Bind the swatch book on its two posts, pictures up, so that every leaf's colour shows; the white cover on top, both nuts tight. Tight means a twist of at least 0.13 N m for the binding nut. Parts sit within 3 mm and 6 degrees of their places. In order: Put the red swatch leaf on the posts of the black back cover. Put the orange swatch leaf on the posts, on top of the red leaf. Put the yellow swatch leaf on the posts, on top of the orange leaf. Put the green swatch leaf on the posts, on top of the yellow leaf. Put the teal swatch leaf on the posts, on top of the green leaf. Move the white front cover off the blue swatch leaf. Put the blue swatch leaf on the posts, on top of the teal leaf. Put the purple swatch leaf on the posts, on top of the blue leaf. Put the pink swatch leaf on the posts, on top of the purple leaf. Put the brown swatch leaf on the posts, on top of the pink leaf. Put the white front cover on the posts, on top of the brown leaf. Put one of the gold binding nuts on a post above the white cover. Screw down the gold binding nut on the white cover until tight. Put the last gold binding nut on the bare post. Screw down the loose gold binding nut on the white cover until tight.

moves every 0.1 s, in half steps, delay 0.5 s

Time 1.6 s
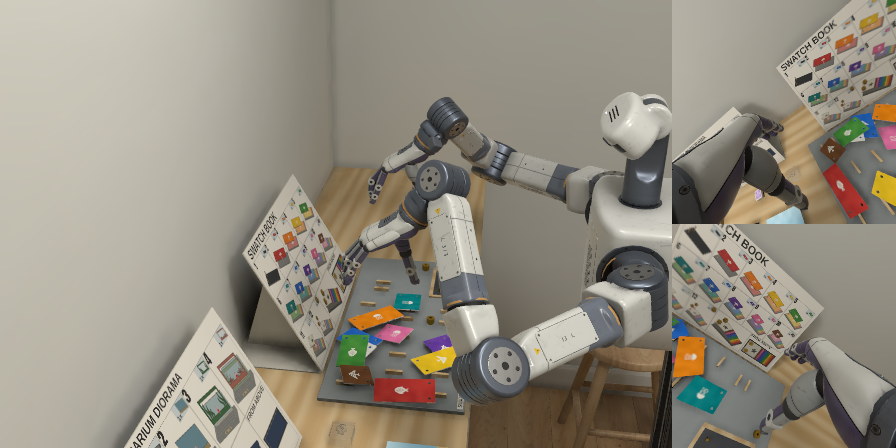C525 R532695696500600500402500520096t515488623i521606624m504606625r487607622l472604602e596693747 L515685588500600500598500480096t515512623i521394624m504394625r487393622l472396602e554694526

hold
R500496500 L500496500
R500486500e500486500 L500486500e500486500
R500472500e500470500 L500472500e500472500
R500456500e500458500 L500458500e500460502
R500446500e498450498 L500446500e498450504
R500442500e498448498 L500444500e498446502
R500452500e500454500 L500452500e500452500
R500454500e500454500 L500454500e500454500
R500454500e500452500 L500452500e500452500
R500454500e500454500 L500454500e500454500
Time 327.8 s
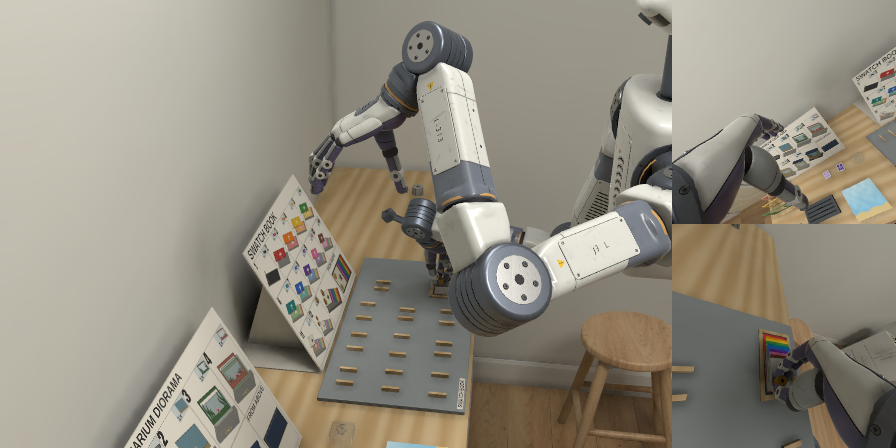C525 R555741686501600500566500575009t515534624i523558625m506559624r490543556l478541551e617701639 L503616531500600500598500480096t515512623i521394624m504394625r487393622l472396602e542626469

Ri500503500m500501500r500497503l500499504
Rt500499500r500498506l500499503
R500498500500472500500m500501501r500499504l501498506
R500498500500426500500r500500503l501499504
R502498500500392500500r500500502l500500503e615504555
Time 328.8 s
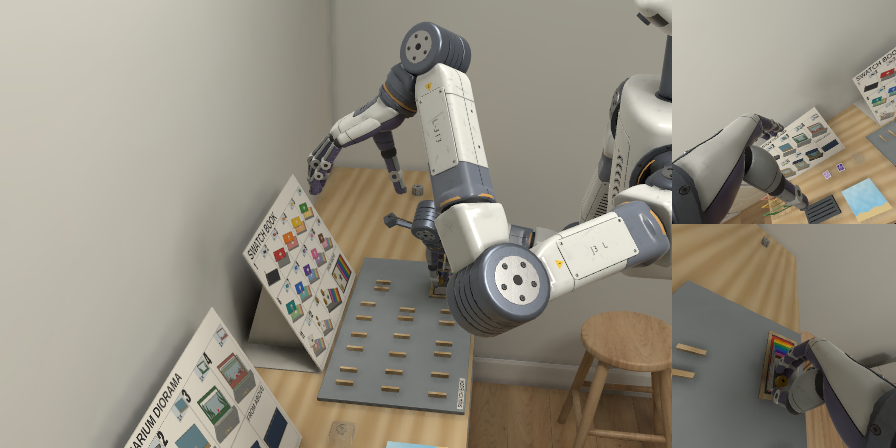C525 R555741686501600500531500595021t515529624i524565625m506565625r490540562l479540557e629702644 L503616531500600500598500480096t515512623i521394624m504394625r487393622l472396602e542626469

R500498500500376502500
R500498500498376502500
R502498500498390502500
R502496502498410502500
R502498504498424502500
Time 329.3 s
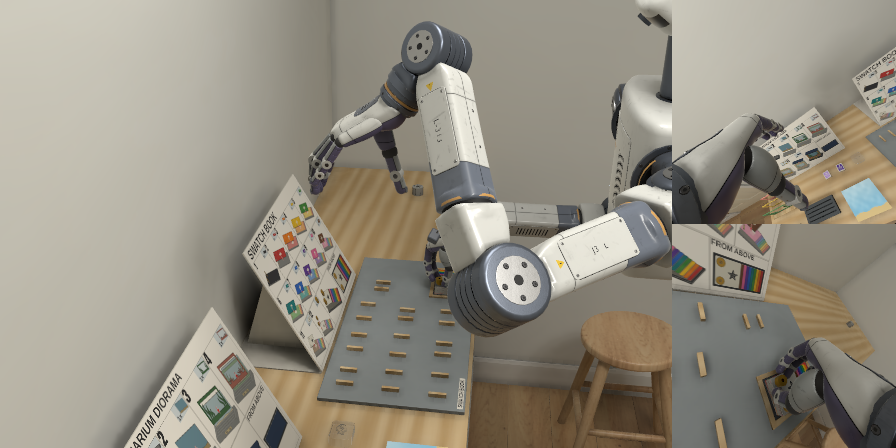C525 R555741685501600500433501575021t515529624i524565625m506565625r490540565l478539559e655690668 L503616531500600500598500480096t515512623i521394624m504394625r487393622l472396602e542626469

R499500506498430502500t500498501
R499498508500434502500
R499498508500436500500
R499498506500438500500
R500498502498432500500
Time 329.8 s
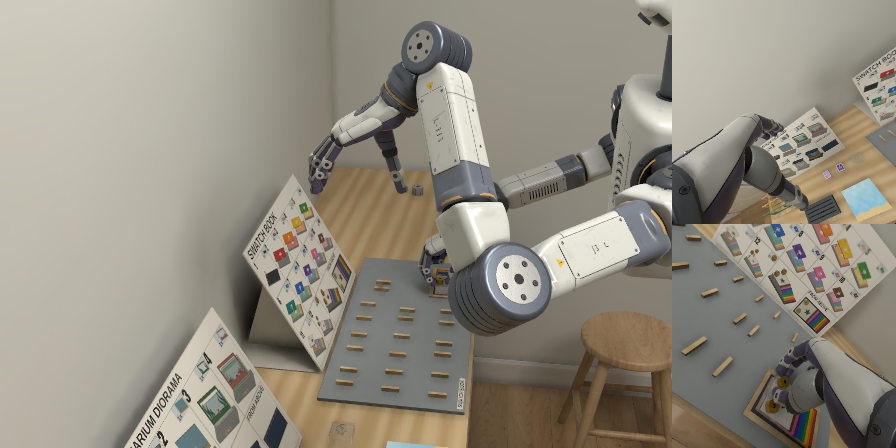C525 R556741684501600501400501497020t515530624i524565625m506565625r490540566l478539559e655662696 L503616531500600500598500480096t515512623i521394624m504394625r487393622l472396602e542626469

R500498500498414500500
R498498502498398502500
R498500502498386502500
R498500502500380500500
R498500502500376500500
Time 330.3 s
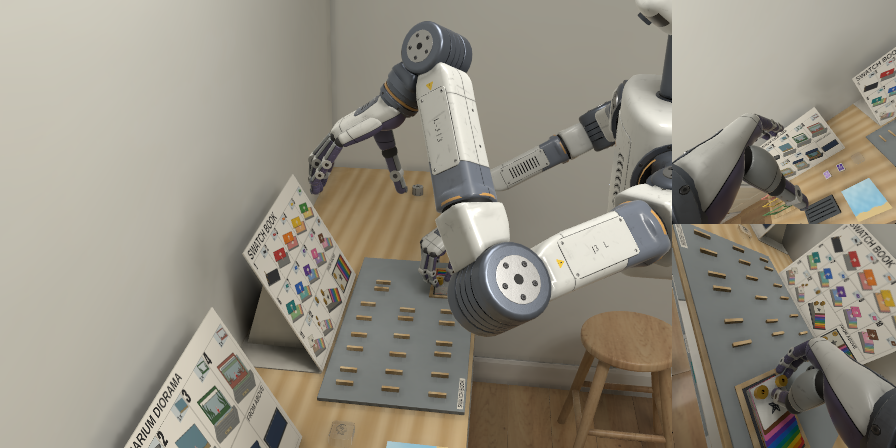C525 R556741685501600501417501445022t515528625i524565625m506565625r490540566l478539559e647655701 L503616531500600500598500480096t515512623i521394624m504394625r487393622l472396602e542626469

R498498502500384498500t500506500i500496500m500495500e394510478
R498498502502424498500
R500498504502466498500t500506500i500496500m500495500
R502500502t500501499i500496500m500495500
Ri500496500m500499500
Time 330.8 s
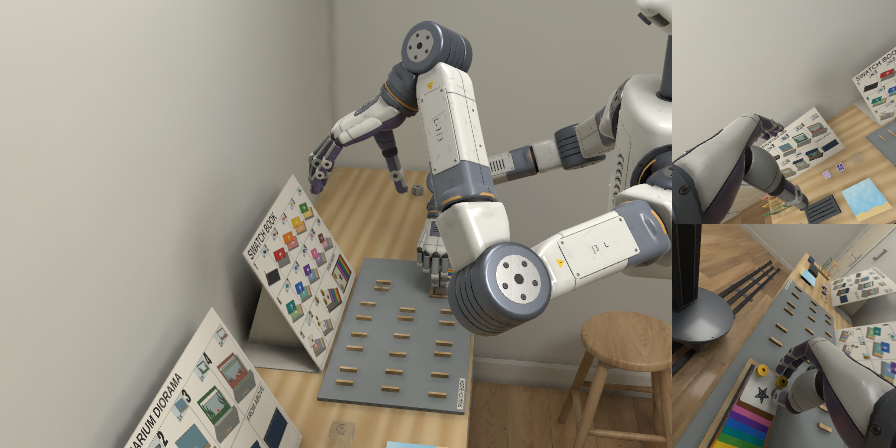C525 R556741686499600500496500400022t515528625i524565625m506565625r490540566l478539559e627665695 L503616531500600500598500480096t515512623i521394624m504394625r487393622l472396602e542626469

Rt500505499i500500499m500498499
Rt500510498i500499499m500497498r500500499l501500499
Rt501514497i499498499m500495498r500500497l501500497
R500500500500508500500t501511497m500495498
R502502498500546500500t500508498r500500497
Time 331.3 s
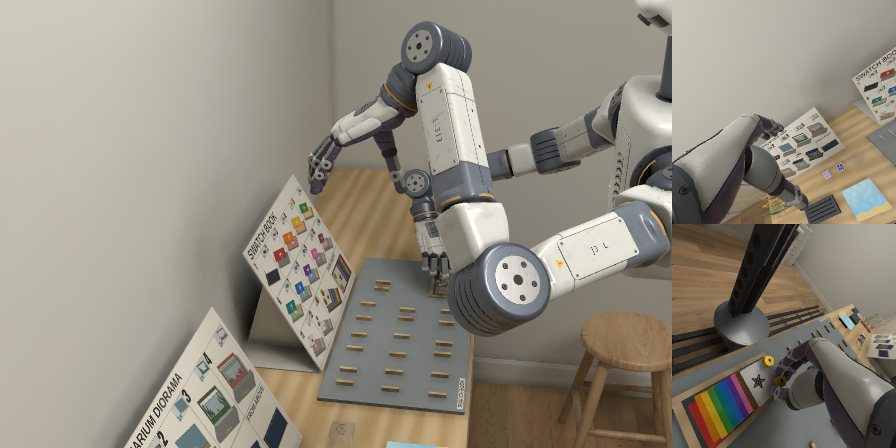C525 R556740686499600499530499405013t515532625i524559625m506559626r490540566l478539559e618666693 L503616531500600500598500480096t515512623i521394624m504394625r487393622l472396602e542626469

R504502498500588500500r500500497l500500498
R504502498500614500500t500508497l500500498
R502502498500622500500t502510497m499494497r500500497l501501498
R502502498500620500500t503511497i500497499r500500497l501501498e598458523
R502502498500614500500l500501498
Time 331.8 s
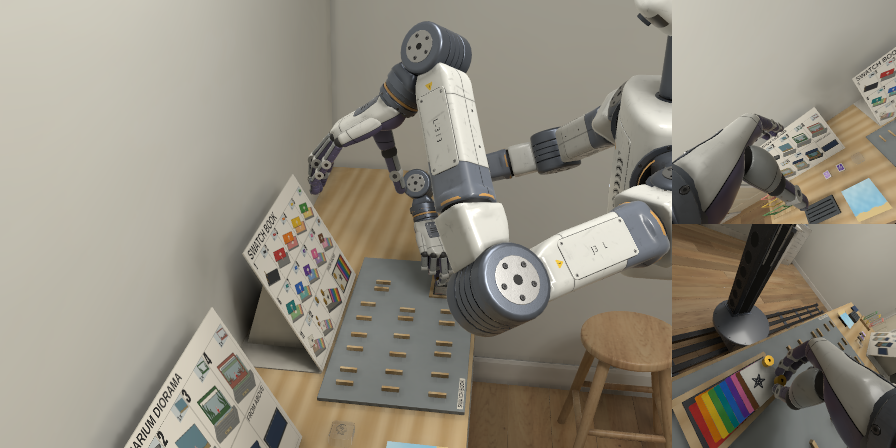C525 R556740686500600500520500402010t515534625i523559625m507560626r490540563l479539557e621665694 L503616531500600500598500480096t515512623i521394624m504394625r487393622l472396602e542626469

R500502498500598502500r500501498l500500498
R500502498500580502500t503510497i499496499l500500498
R500502498500568502500r499501499l500501498e526478506
R498502496500564502500e529506493
R499502494500564502500t503510497r499501499
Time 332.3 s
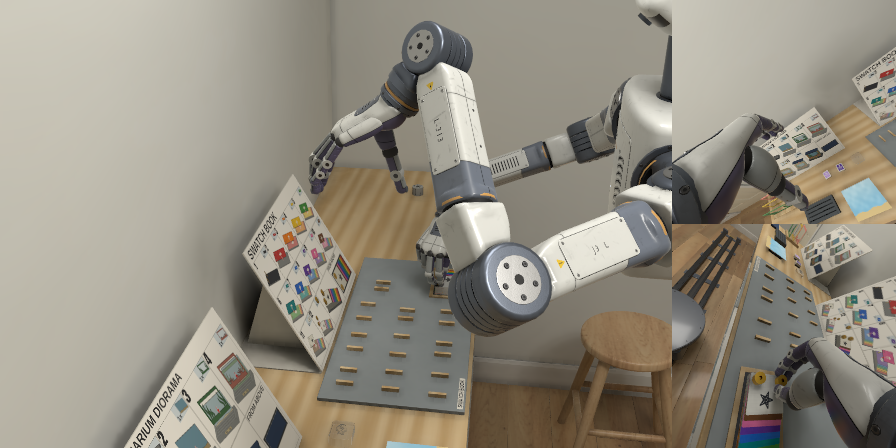C525 R556741686501600501430501429009t514535624i524559625m506560625r490540559l479541553e644658700 L503616531500600500598500480096t515512623i521394624m504394625r487393622l472396602e542626469

R498502496500566500500e540556464
R498502498500566500500
R496502498500574500500r500502499
R496502498502592500500
R496502500502612500500
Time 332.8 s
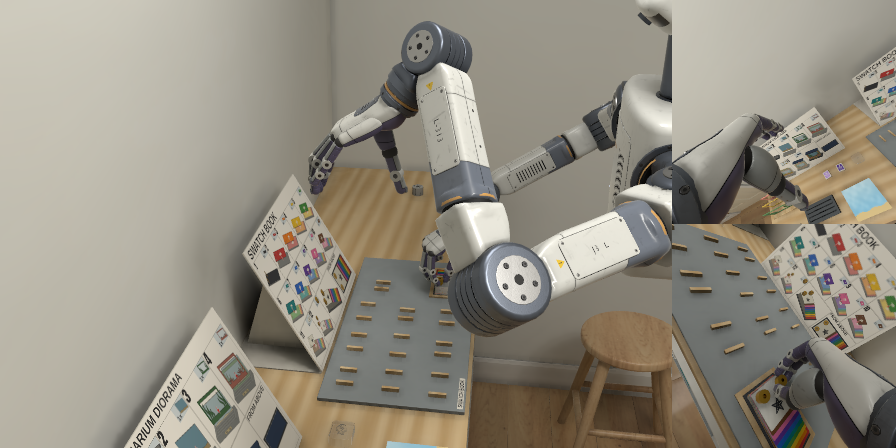C525 R556741685500600500402500482009t514535624i524559625m506559625r490541557l478542551e652655700 L503616531500600500598500480096t515512623i521394624m504394625r487393622l472396602e542626469

R498502500502622500500
R496502500502626500500e438616366
R496502502502626498500
R496502502500624498500
R498502502500624498500
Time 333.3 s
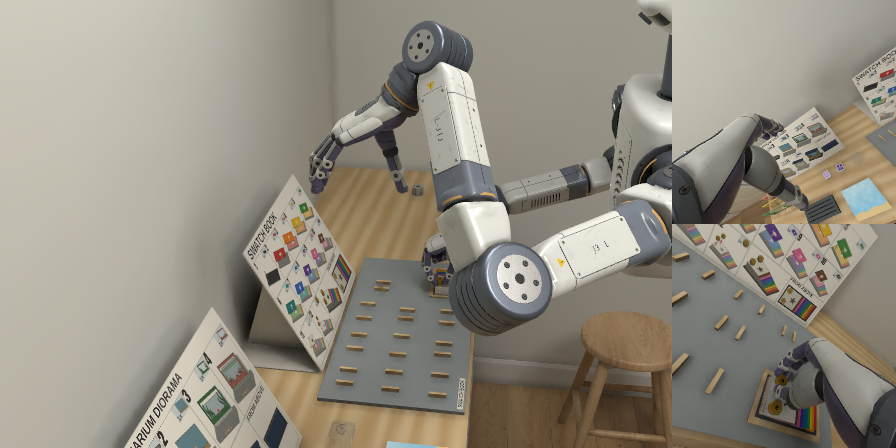C525 R556741685500600500413500550009t514535624i523558625m506559625r490543556l478542551e659679681 L504616531500600500598500480096t515512623i521394624m504394625r487393622l472396602e542626469

R498502502500624498500e371526418
R498502502500624496500
R498502500500610496500
R498502500500568496500
R500500500500528498500
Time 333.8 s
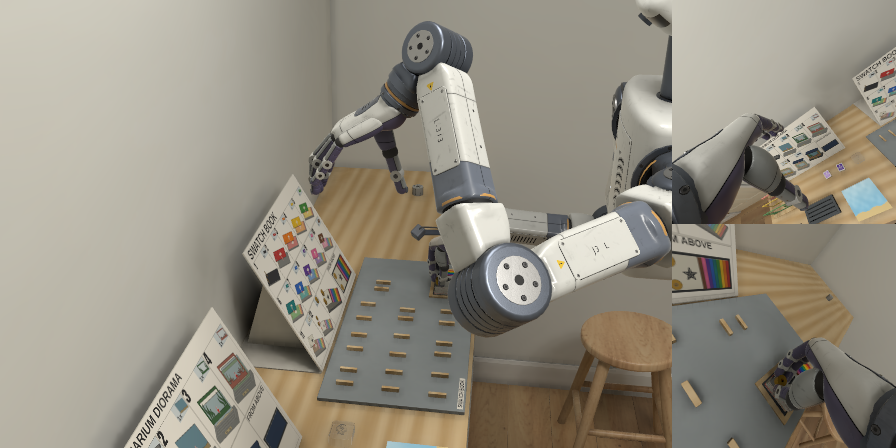C525 R555741685499600499500501600009t515534624i524558625m506558624r490543556l478542551e639701651 L503616531500600500598500480096t515512623i521394624m504394625r487393622l472396602e542626469

R500500500
hold
Rt503509498i499497499m500497499
Rt501504499i500499500m500499500
Rt500499500i500501500m500501500
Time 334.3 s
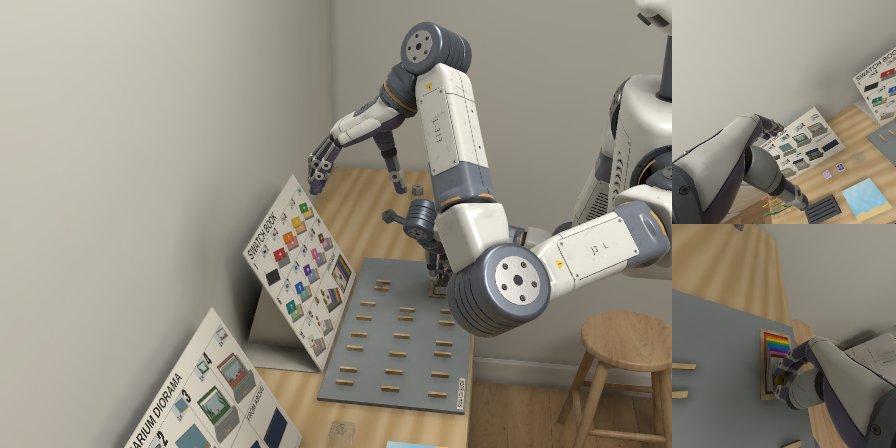C525 R555741686500600500566500575009t515535624i524559625m506558624r490543556l478542551e617701640 L503616531500600500598500480096t515512623i521394624m504394625r487393622l472396602e542626469

Rt500497500i500502500m500502500
Rt500495500i500504500m500504500
R500502500i500504500m500504500
Ri500502500
Rt500498500i500501500m500502500r500498503l500499504
R500500500500498500500i500501500r500499503l500499503
R500498500500466500500m501501500r500498506l501498506
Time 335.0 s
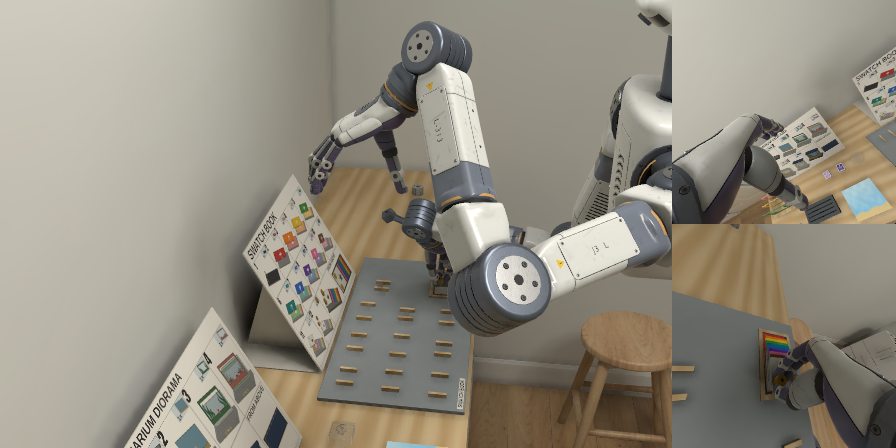C525 R555741686500600500566500575013t515533625i524561625m506560625r490543556l478542551e617701640 L503616531500600500598500480096t515512623i521394624m504394625r487393622l472396602e542626469

R500498500500422500500i500501500r500499503l500500503e581506538
R502498498500390500500l500500503
R502498498500378500500r500500502l500500502
R502498498498376500500e625470586
R500500498498376500500r500500502
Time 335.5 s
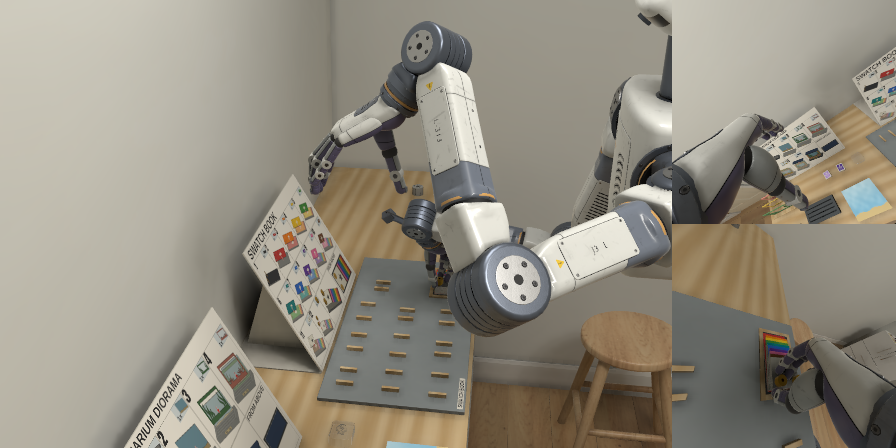C525 R555741686500600500565500576020t515529624i524564625m506564625r490542559l478541554e619701641 L503616531500600500598500480096t515512623i521394624m504394625r487393622l472396602e542626469

R500500498498378502500r500500502l501500501e606430610
R502500498498376502500r500500502
R502500498498376502500
R502500498498376502500r500499501l500499501e529364639
R500498500498392502500r500499501
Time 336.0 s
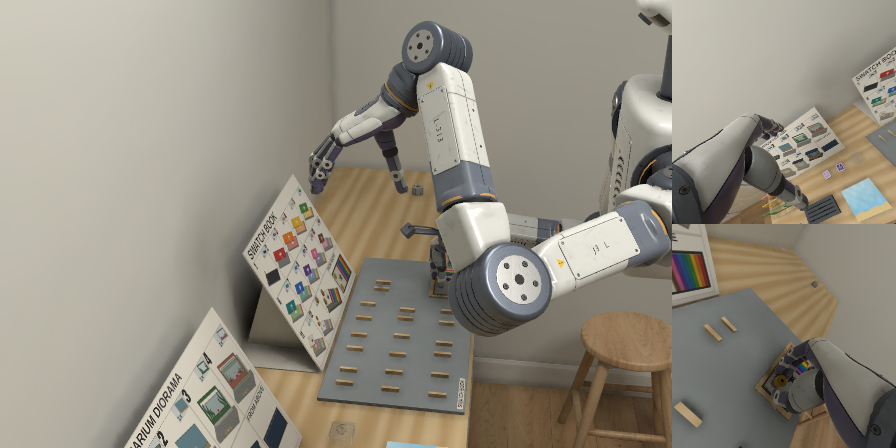C525 R555740685501600500477500597021t515528625i524565625m507565625r490541563l478540558e647697659 L503616531500600500598500480096t515512623i521394624m504394625r487393622l472396602e542626469

R500498504498412502500
R500500504498428502500
R501498506498434502500
R503498508498438502500
R501498508498442502500
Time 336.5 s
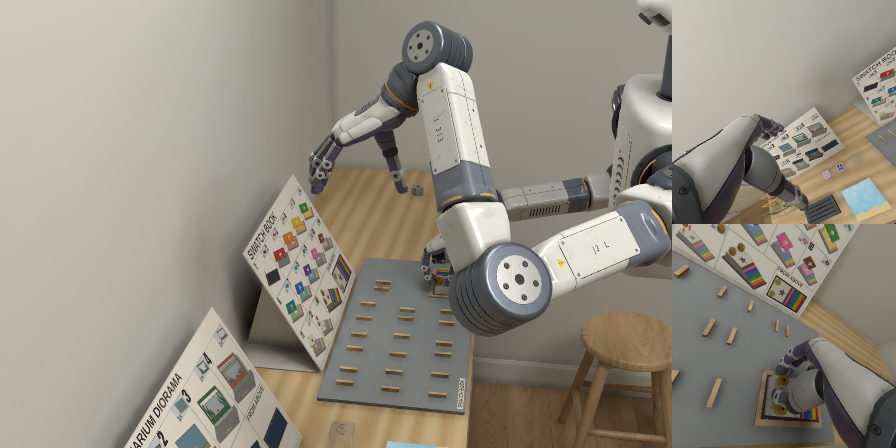C525 R556741684501600501404501529021t515529624i524565625m507565625r490540565l479539559e658670689 L504616531500600500598500480096t515512623i521394624m504394625r487393622l472396602e542626469

R499498506500442500500
R498498502500438500500
R498500500500422500500
R500500500498404500500
R498498502498390502500
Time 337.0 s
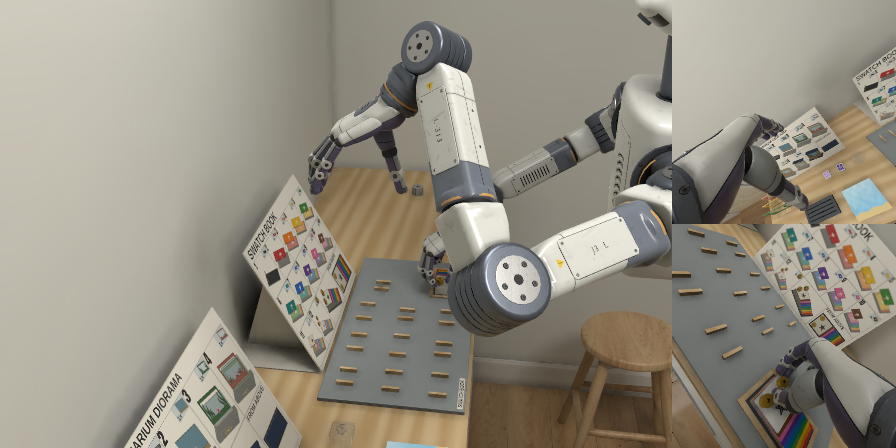C525 R556741685501600501405501470021t515529624i524565625m507565625r490540566l478539560e649653702 L503616531500600500598500480096t515512623i521394624m504394625r487393622l472396602e542626469

R498500502498382500500
R498500500500376500500e392526476
R498500500500376498500t500503500i500498500m500498500
R498498502502410498500t500505500i500496500m500496500
R500498502502456498500t500505500i500496500m500496500
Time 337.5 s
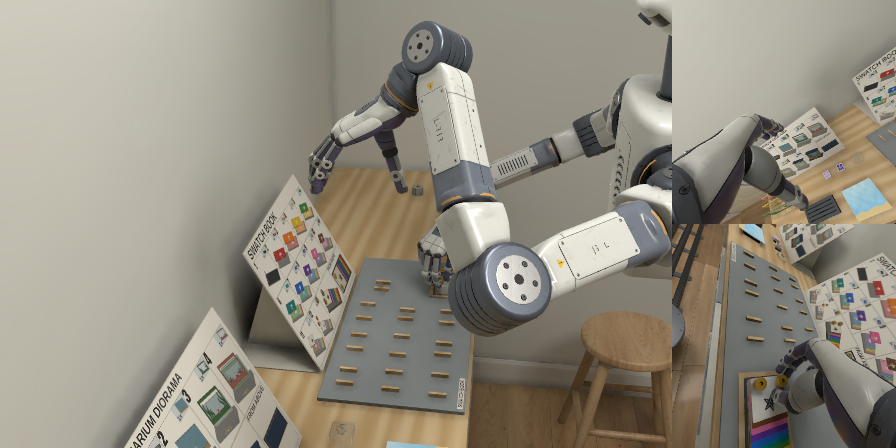C525 R557741686500600501442501418021t515528624i524565625m507565625r490540566l478539560e639661698 L503616531500600500598500480096t515512623i521394624m504394625r487393622l472396602e542626469

Rt500505500i500495500m500496500
R502500502t500500499i500495500m500496500
Rt500503499i499500500m500499500
Rt501508498i499499499m499498499r500500499l500501498
Rt501512497i499498499m499496498r500500497l501500497
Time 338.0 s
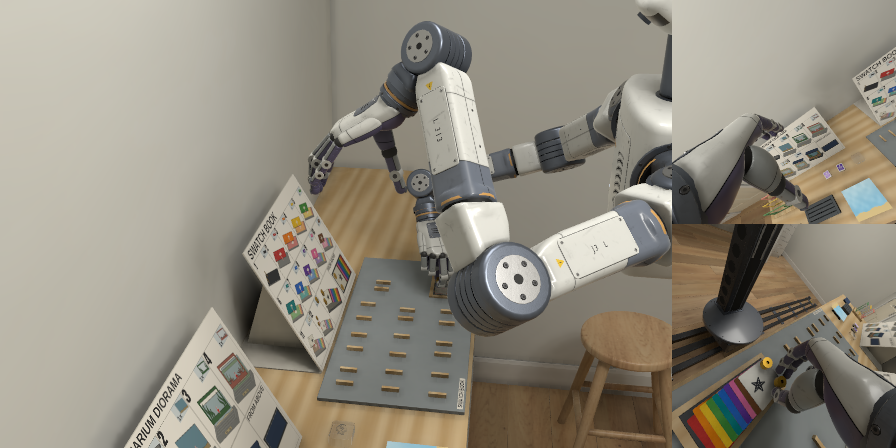C525 R556741686499600499528500404016t515531625i524562625m507562625r490540566l478539560e619665693 L503616531500600500598500480096t515512623i521394624m504394625r487393622l472396602e542626469

Rt501512497i500496499l501501497
R500502500500532500500i500495499m500494498r500500497l501501497
R502502498500578500500i499495498m500494497r500500497
R502502498500610500500l500500498
R502502498500620500500r500500497l500500498e606472528
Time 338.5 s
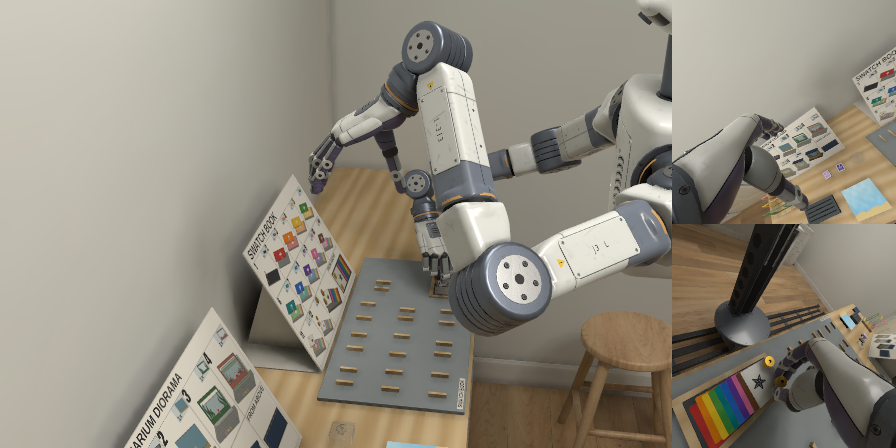C525 R556740686499600500530500405011t515534624i523559625m506560625r490540565l478539559e618665693 L503616531500600500598500480096t515512623i521394624m504394625r487393622l472396602e542626469

R502502498500618502500
R500502500500614502500r500501497l500501498
R500502500500602502500
R500502500500584502500
R500502498500568502500r500501498l500501498
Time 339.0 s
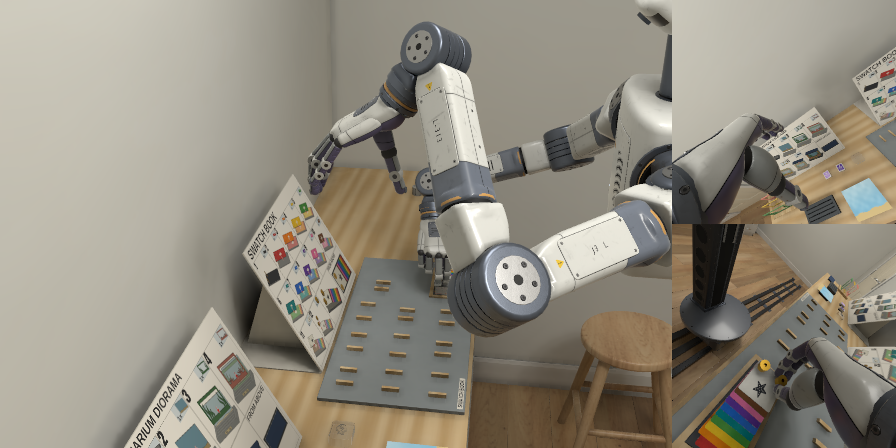C525 R556741686500600501478501402009t514535624i523558625m506560625r490540561l479540555e634663697 L503616531500600500598500480096t515512623i521394624m504394625r487393622l472396602e542626469

R498502498498560500500e522490500
R498502496498560500500e529518487
R498502496500562500500t503510497r499502499
R498502496500564502500
R498502498500566502500
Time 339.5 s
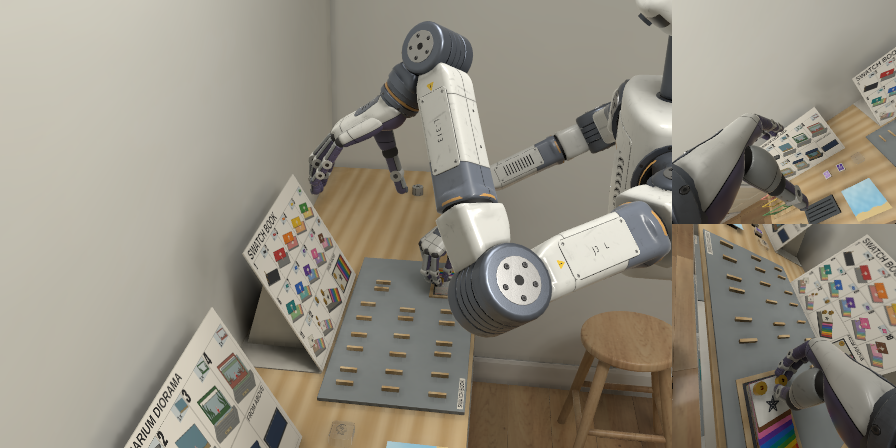C525 R556741685500600501412501452009t514535624i523558625m506560625r490541558l478541552e648653702 L503616531500600500598500480096t515512623i521394624m504394625r487393622l472396602e542626469

R498502498500578500500
R498502500500598498500
R498502500500616498500
R498502500502626500500
R498502502502628498500
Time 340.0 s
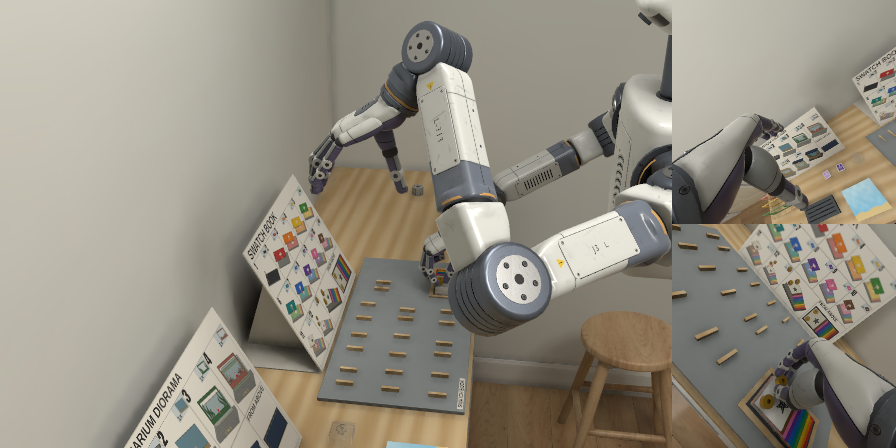C525 R556741685500600500400500502009t514535624i523558624m506560624r490543556l478542551e656662696 L503616531500600500598500480096t515512623i521394624m504394625r487393622l472396602e542626469

R498502502500624498500
R498502502500624498500e387564395
R498502502500624498500
R498502502500626498500
R498502500498626498500e366504433
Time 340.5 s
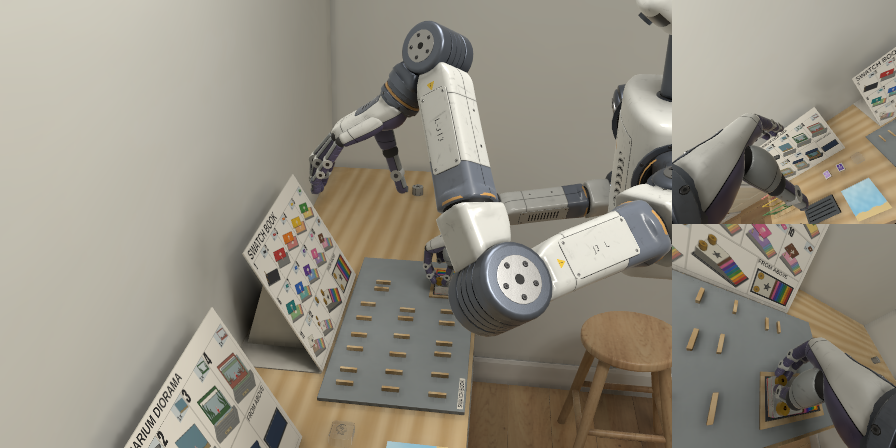C525 R555741685499600500438500578009t514535624i523558625m506559624r490543556l478542551e653692666 L503616531500600500598500480096t515512623i521394624m504394625r487393622l472396602e542626469

R498502498498598496500
R498502498498552496500
hold
hold
hold
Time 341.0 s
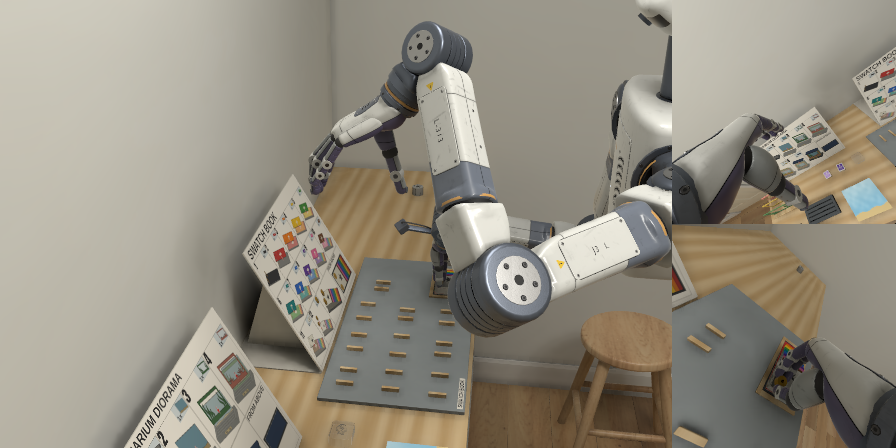C525 R555741686499600500537500593009t514534624i523557624m506558624r490543556l478542551e625702644 L503616531500600500598500480096t515512623i521394624m504394625r487393622l472396602e542626469

Rt502509497i500497499m500497499
Rt501503500i500499500m500499500
Rt500499500i500501500m500501500
R500502500500502500500t500496500i499503500m500503500
Rt500496500i500504500m500504500
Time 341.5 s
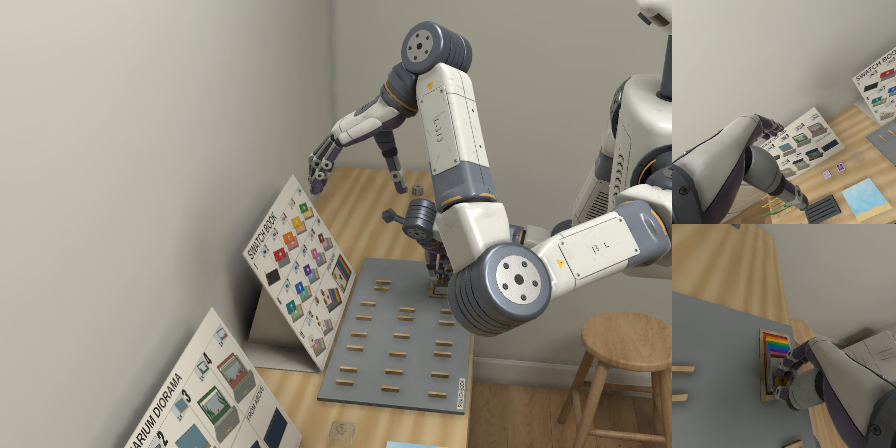C525 R555741686500600500566500575009t514534624i523558624m506559624r490543556l478542551e617701642 L503616531500600500598500480096t515512623i521394624m504394625r487393622l472396602e542626469

Ri500503500
Rt500497500m500501500
Ri500501500m500501500r500499502l500499501
R500500500500492500500i500502501r500498506l501498505
R500498500500452500500t501500500m500502501r500498505l500498504
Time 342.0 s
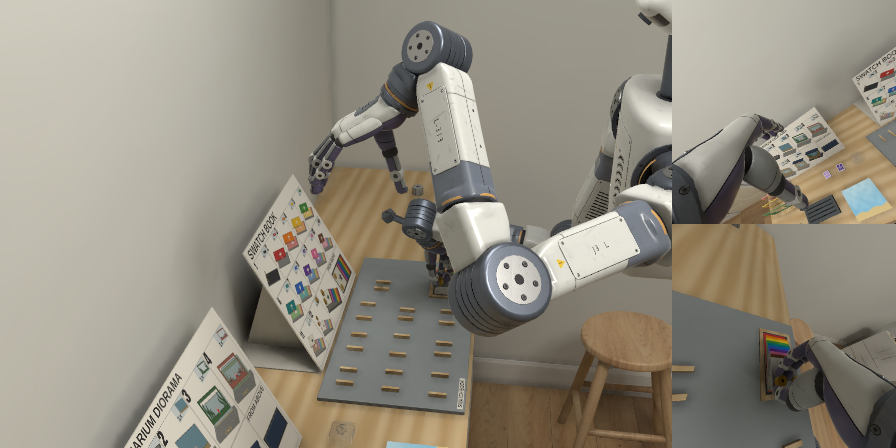C525 R555741686500600500566500575015t514531624i523561625m506562624r490543556l478542551e617701642 L503616531500600500598500480096t515512623i521394624m504394625r487393622l472396602e542626469

R502496500500410500500r501498504l501498506
R502496500500384500500i500501500r500499505l501499504e621498563
R502498498500378500500r500500502l501500502
R502500498500376500500r500500502l500500502
R500500498498376502500r500500502e615442603
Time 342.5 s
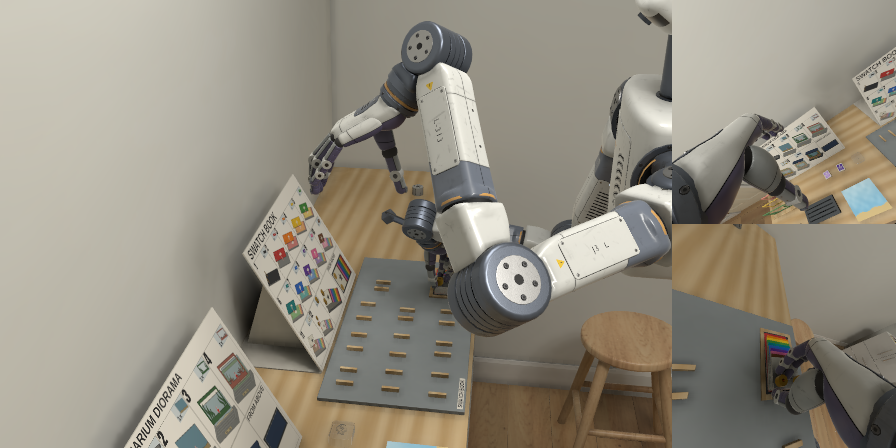C525 R555741686500600500558500582020t514528624i523564625m506564625r490541561l478540555e620701643 L503616531500600500598500480096t515512623i521394624m504394625r487393622l472396602e542626469

R500500498498376502500
R502500498498376502500
R502500498498376502500e550378633
R500498498498380502500
R500498500498398502500
